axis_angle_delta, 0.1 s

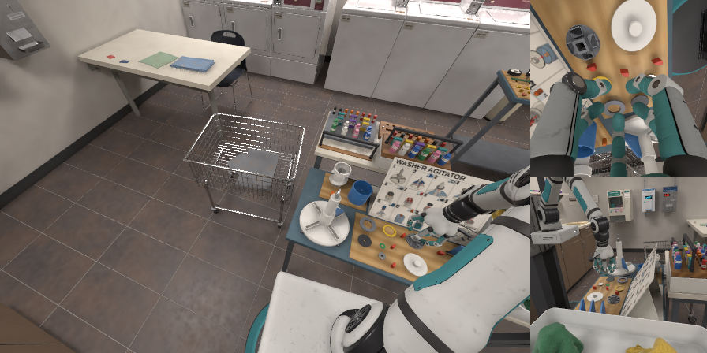R 495 -269 874, -2 13 -99, -22 97 14, 42, tips 0 -29 146, 27 -9 147, 17 23 146, -17 24 146, -28 -9 147. Base. Camera 14 206 1645, 59 17 -79, 28 -96 0

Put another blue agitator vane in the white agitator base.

position: -2.2 -5.0 -0.4; rotation: 0.01 0.01 -1.00 4.5; gripper: 4.2; index: 0.0 0.0 0.0; middle: 0.0 0.0 0.0; ring: 0.0 0.0 0.0; little: 0.0 0.0 0.0
base: 0.0 0.0 0.0
